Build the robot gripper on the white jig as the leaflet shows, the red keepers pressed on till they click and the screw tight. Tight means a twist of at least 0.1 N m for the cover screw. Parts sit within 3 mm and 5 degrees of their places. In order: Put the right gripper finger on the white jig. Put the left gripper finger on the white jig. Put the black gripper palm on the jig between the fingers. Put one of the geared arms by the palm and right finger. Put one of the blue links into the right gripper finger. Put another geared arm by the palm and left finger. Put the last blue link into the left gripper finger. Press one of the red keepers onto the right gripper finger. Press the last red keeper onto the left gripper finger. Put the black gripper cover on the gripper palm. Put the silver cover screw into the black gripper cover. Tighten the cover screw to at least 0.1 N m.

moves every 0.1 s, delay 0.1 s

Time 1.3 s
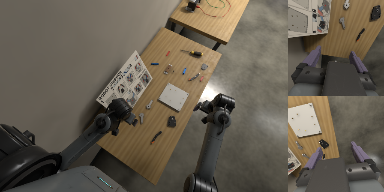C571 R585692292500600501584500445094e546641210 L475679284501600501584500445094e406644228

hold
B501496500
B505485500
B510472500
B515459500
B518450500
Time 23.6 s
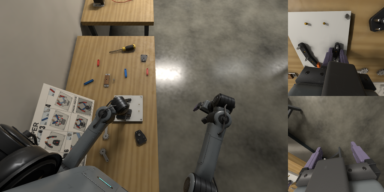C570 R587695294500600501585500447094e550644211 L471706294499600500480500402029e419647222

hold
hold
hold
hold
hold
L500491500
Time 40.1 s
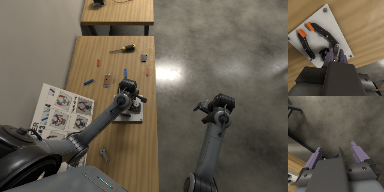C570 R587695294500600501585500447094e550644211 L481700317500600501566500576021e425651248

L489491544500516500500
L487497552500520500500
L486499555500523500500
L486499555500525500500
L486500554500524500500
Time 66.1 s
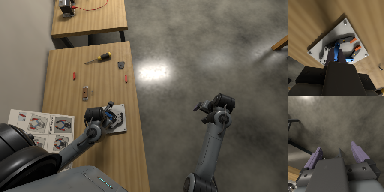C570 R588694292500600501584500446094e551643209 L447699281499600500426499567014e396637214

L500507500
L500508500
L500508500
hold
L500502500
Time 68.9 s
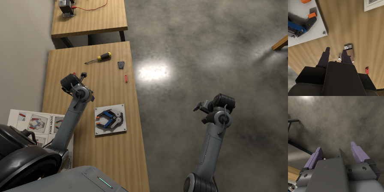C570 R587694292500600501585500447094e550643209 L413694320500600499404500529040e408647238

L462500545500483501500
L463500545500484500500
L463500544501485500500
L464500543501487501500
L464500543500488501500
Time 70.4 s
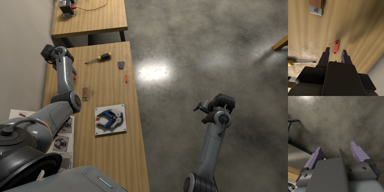C570 R588694292500600501584500446094e551643209 L379699364500600499402500482040e419635291

L501508500500500501486
L501517500
L501520500
L500517501
L500510501
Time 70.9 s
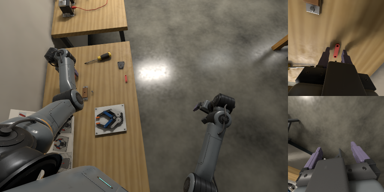C570 R588694292500600501584500446094e551643209 L379706364500600499402500482035e421634292

hold
hold
L499499500500500500480
hold
L500500500
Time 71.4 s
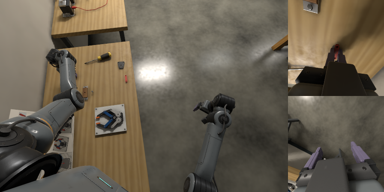C570 R588694292500600501584500446094e551643209 L379708364500600499402499482014e422634293

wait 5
L499500499
hold
hold
hold
L500489499500501500500
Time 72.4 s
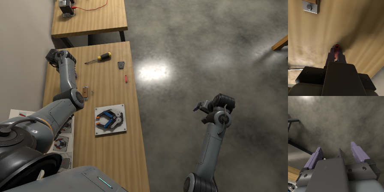C570 R588694292500600501584500446094e551643209 L379708364500600499402499482013e422634293

L503479496500503500500
L512474488500508500500
L525475477499514500500
L537483465499521499500
L543492457499526499500e490523439
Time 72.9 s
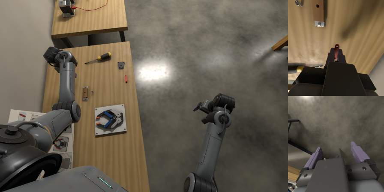C570 R588694292500600501584501446094e551643209 L386696357498600500400498498013e418640283

L546497454499529499500e495518439
L547499453499531499500
L547500456499532499500
L546500456499533499500
L546500455500533499500
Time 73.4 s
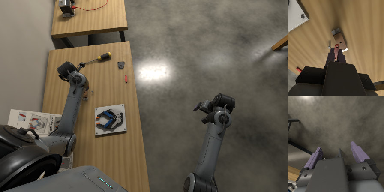C570 R588694292500600501584500446094e551643209 L411695333499600499415499553013e414648251

L546500455500532499500
L546501456499530500500
L544501458499527500500
L540501462500521499500
L534501467500516499500
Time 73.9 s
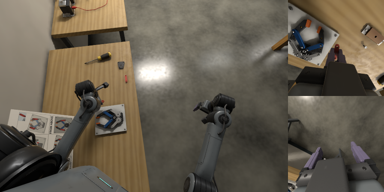C570 R588694292500600501584500446094e551643209 L436695308498600500456500590013e410646228

L524505477500510500500
L513509488500505500500
L506507495
hold
hold
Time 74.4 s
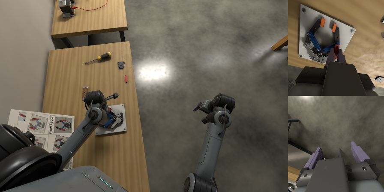C570 R588694292500600501584500446094e551643209 L445698299499600500468500595013e408644222

hold
hold
L500501501
L499502501
L499504501
L499505500500501500500
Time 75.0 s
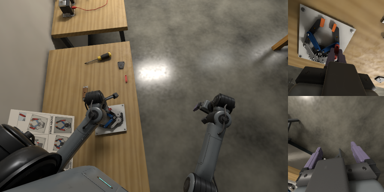C570 R588694292500600501584500446094e551643209 L445698300499600500468500595013e408644222

L500505500
L500505500500500500500
L500507500
L500506500
L499505500
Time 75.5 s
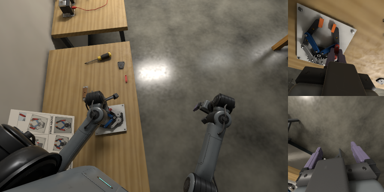C570 R588694292500600501584500446094e551643209 L445700300499600500468500595013e411644220

L499506500
hold
hold
L500504500
L500502500
L500500501
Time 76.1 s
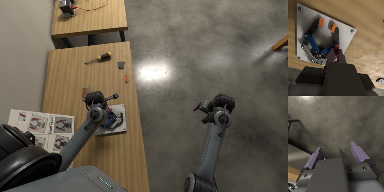C570 R588694292500600501584500446094e551643209 L445700300499600500468500595013e411644220

L500499501
L500498501
hold
hold
hold
L499501501
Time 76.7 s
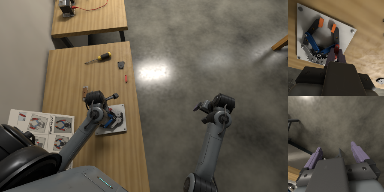C570 R588694292500600501584500446094e551643209 L445700300499600500468500595013e411644221

L499502501
L500502501
hold
hold
L500502501501500500514
L500502501501500500507
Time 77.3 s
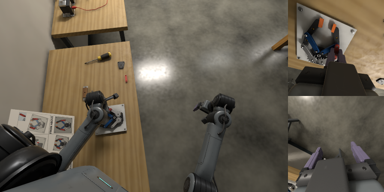C570 R588694292500600501584500446094e551643209 L445700300499600500468500595013e411644221

L500502501500500500500
hold
hold
L500501500
hold
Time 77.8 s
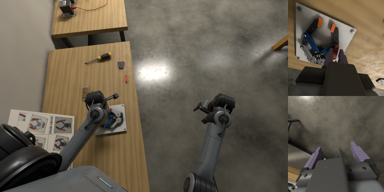C570 R588694292500600501584500446094e551643209 L445701300499600500468500595020e412645220

hold
hold
hold
L501491501500501500500
L502482505500504500520
L508485520500513500500
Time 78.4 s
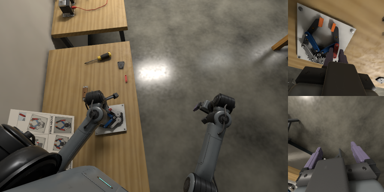C570 R588694292500600501584500446094e551643209 L445698300499600500470500595020e410644221

L515493535500523500500
L520497544500533500500
L520499546500539500500
L519500545500542500500
L519500543500542500500
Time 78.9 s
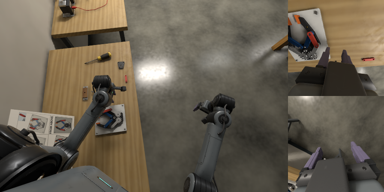C570 R588694292500600501584500446094e551643209 L454695321499600500525500597040e417649238

L519499542500542500500
L518499542500542500500
L518499544500542499500
L519500545500541499500
L519501542501535500500
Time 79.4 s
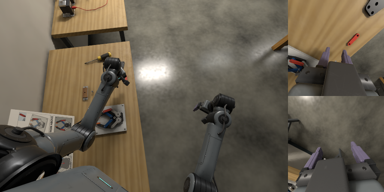C570 R588694292500600501584500446094e551643209 L464695345500600500587500549040e434649258

L516504537501527500500
L510510524500516500500
L505513512501508500500
L501510503
hold
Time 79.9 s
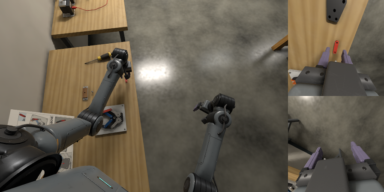C570 R588694292500600501584500446094e551643209 L471699358500600501599500514040e442645273

hold
hold
L500508499500500500486
L500517498
L500519498
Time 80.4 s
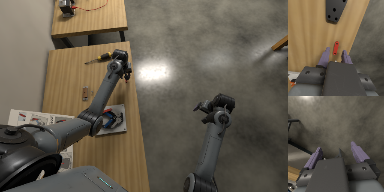C570 R588694292500600501584500446094e551643209 L471702358500600501599500514040e442645272

L500517500
L500510501
L500503500
hold
L500500500500500500480
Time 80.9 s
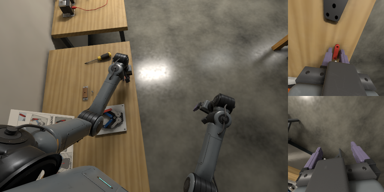C570 R588694292500600501584500446094e551643209 L471708358500600501599500514026e442645272

L500500500
hold
hold
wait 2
L500490499500499500500
L499480496500497500500
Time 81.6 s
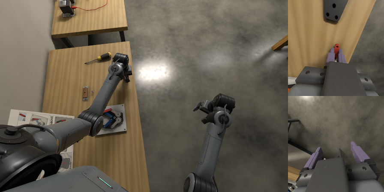C570 R588694292500600501584500446094e551643209 L471707358500600501599500514013e442645272

L495475485500492500500
L492475471499487500500
L488482456499481500500
L486490446500476500500
L485496441500472500500
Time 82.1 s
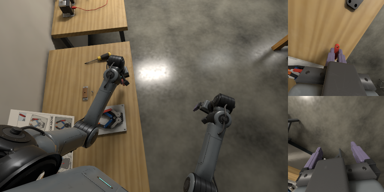C570 R588694292500600501584501446094e551643209 L467695343500600502593500538013e437649261

L484499440499470500500
L484500441499468500500
L485501441499467500500
L485501441499468500500
L485501442500470500500
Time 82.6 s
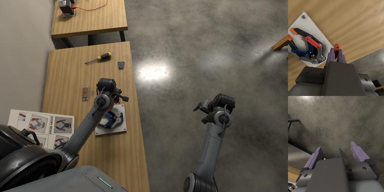C570 R588694292500600501584501446094e551643209 L458695311499600501556500583013e418649235

L486501443500472500500
L486501444499474500500
L488500450499480500500
L490501458500486500500
L493505472500491500500
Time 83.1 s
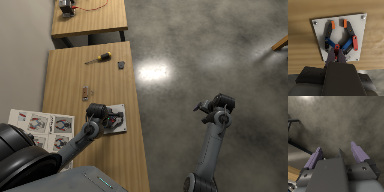C570 R588694292500600501584501446094e551643209 L450695281499600500513500599013e398637213

L496509485500495500500
L499507494
hold
hold
hold
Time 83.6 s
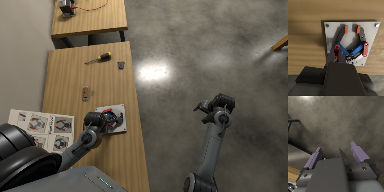C570 R588694292500600501584500446094e551643209 L448698275499600501506500600013e396632206

hold
hold
L501500500
hold
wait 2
L499500500
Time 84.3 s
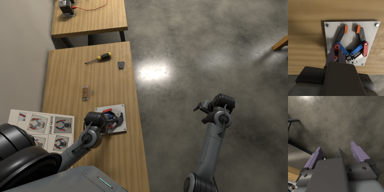C570 R588694292500600501584500446094e551643209 L449698275499600500506500600013e396632207

L498501500
hold
hold
hold
L499501501
L499502500499500499500
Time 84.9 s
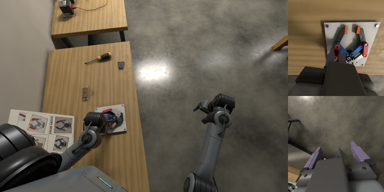C570 R588694292500600501584500446094e551643209 L448698275499600501506500600013e396632206

L500502500
L500503500500500500500
L499504501
L499505500
L500507500
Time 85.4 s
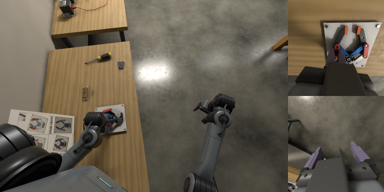C570 R588694292500600501584500446094e551643209 L448699276500600500506500600013e400633203

L500508500
L500508500
L499506500
hold
hold
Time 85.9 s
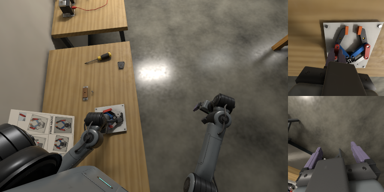C570 R588694292500600501584500446094e551643209 L448700275500600500506500600013e402633202

L499503500
L499501500
L499499500
L499498500
L499498500
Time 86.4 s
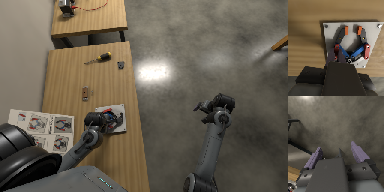C570 R588694292500600501584500446094e551643209 L448700275500600500506500600013e401633203

hold
hold
L499501500
L499502500
L499502500
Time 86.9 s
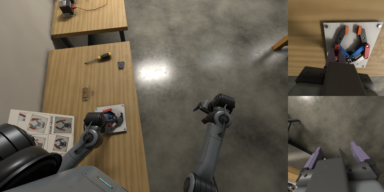C570 R588694292500600501584500446094e551643209 L448700275500600500506500600013e401633202

hold
hold
L499501500500500500515
L499501500500500500507
hold
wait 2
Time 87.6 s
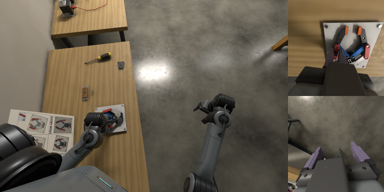C570 R588694292500600501584500446094e551643209 L448700275500600500506500600025e401633203

L501500500
hold
hold
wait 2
L500491501
L501482505500500500540
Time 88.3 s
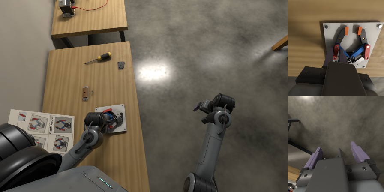C570 R588694292500600501584500446094e551643209 L448700275500600500506500600020e402633202

L502485521500499500540
L504493538500499500540
L507498550500499500540
L507499556500499500540
L506499559500498500540
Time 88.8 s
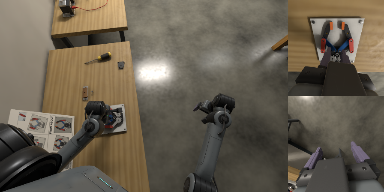C570 R588694292500600501584500446094e551643209 L450695290500600500505500600040e403640216

L506500560500498500529
L507500560500498500500
L507499560500498500500
L506500559501498500500
L505501558501498500500
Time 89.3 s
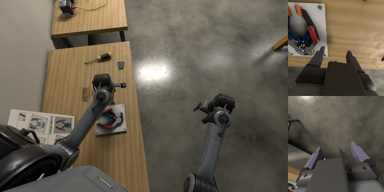C570 R588694292500600501584500446094e551643209 L454695323500600499501501600079e419649243

L505500558500498501500
L505499558500498501500
L506499558501498500500
L506500558501498500500
L506500557501498500500
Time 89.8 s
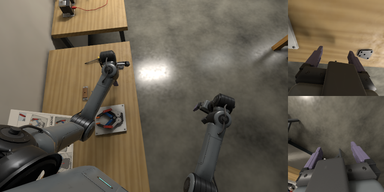C570 R588694292500600501584500446094e551643209 L457695355499600499497501600084e434646270

L506500557501498500500
L505501551
L504503542501499500500
L502510525
L501515510
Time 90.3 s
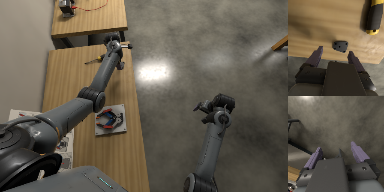C570 R588694292500600501584500446094e551643209 L460695383500600499495501600084e447631296

L500512501
hold
hold
hold
hold
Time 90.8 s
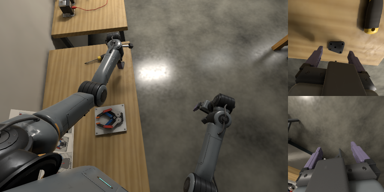C570 R588694292500600501584500446094e551643209 L461699386500600500494500600084e449628300

hold
hold
L499500500
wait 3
L499509501500500500486
L499517501
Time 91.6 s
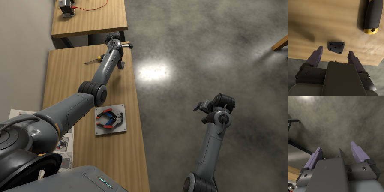C570 R588694292500600501584500446094e551643209 L460700386500600500494500600084e448628299

L500519500
L500516500
L500510500
hold
L500500501
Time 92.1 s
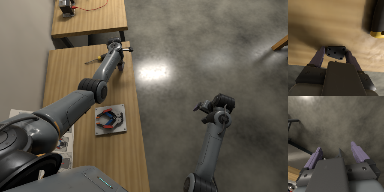C570 R588694292500600501584500446094e551643209 L460708386499600500494500600070e449625302

L500500500500500500477
hold
hold
L500500500
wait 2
L500490499500501500500
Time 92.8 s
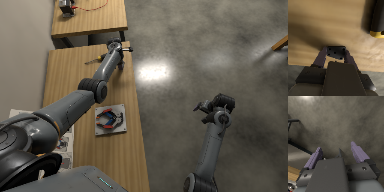C570 R588694292500600501584500446094e551643209 L460708386500600500494500600057e449625302

L500480496500503500500
L499475485500507501500
L499475470500512500500
L500482454500517500500
L499490445499522500500
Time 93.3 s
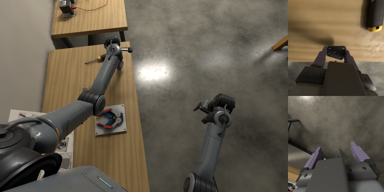C570 R588694292500600501584501446094e551643209 L460696377499600501508499600057e446634292

L498496441499526500500
L498499440499528500500
L498500439499529500500e483518442
L498501439499530500500
L498501439499531500500
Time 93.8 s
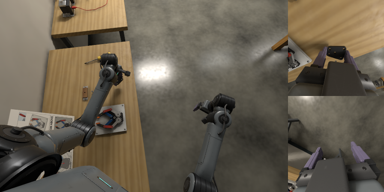C570 R588694292500600501584501446094e551643209 L459694345500600501556499583057e434648262

L498502439499531500500
L498502439500530500500
L498501440500529500500
L498500442499526500500
L498500445499523500500
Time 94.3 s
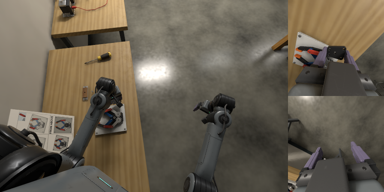C570 R587694292500600500585501447094e550643210 L456694311500600501591499540057e424649230

L499500450500518500500
L499501458500513500500
L499505472499508500500
L500508486499504500500
L501506495
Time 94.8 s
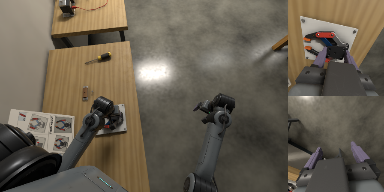C570 R587694292500600501585501447094e550643210 L455696289500600501599500515057e413641209

L500503498
hold
hold
hold
L500501501
L500502501501500500500
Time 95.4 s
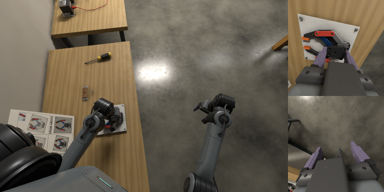C570 R587694292500600501585500447094e550643210 L455697288500600500599500514057e413640208

L500504500
L500505500
L500506500
L500506500
hold
